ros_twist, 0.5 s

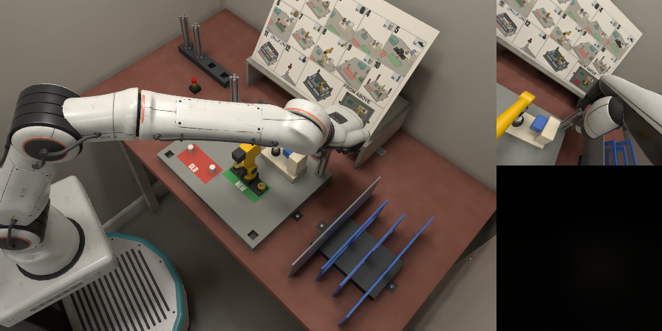R 747 -207 139, 8 2 -100, 98 19 8, 3, tips 21 50 176, 22 84 178, 9 64 89, -15 61 79, -31 59 72. Base. Camera 288 -578 956, 28 45 -85, 85 -53 0

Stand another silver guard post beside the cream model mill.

twist: {linear: {x: -0.001, y: -0.002, z: -0.022}, angular: {x: 0.00, y: 0.00, z: -0.01}}
gripper: {position: 0.000}
thumb: {thumb_x: 0.000, thumb_y: 0.000, thumb_z: 0.000}
index: {index_x: 0.000, index_y: 0.000, index_z: 0.000}
middle: {middle_x: 0.000, middle_y: 0.000, middle_z: 0.000}
ring: {ring_x: 0.000, ring_y: 0.000, ring_z: 0.000}
little: {little_x: 0.000, little_y: 0.000, little_z: 0.000}
cmd_vel: {linear: {x: 0.000, y: 0.000}, angular: {z: 0.000}}
